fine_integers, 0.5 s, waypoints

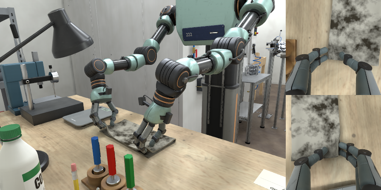R 670 -106 935, 15 42 -90, 99 -5 14, 28, tips 0 -23 145, 12 22 146, -12 22 147. L 688 135 935, 15 -31 -94, -99 0 -15, 28, tips 0 23 145, 12 -22 147, -12 -22 147. Camera 1083 530 1241, -68 -69 -26, -70 71 -5
67022,-10563,93453,-20602,-20120,-5988,2833,0,-2342,14496,1152,2191,14623,-1152,2212,14650,68780,13484,93502,20825,-21339,5029,2835,0,2314,14546,1151,-2229,14664,-1151,-2234,14651

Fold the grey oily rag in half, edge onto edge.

69422,-10953,94841,-21559,-21053,-6927,2812,0,-2413,14509,1151,2177,14628,-1151,2205,14656,71113,13676,94937,21296,-21795,6719,2840,0,2305,14550,1151,-2241,14658,-1152,-2246,14646
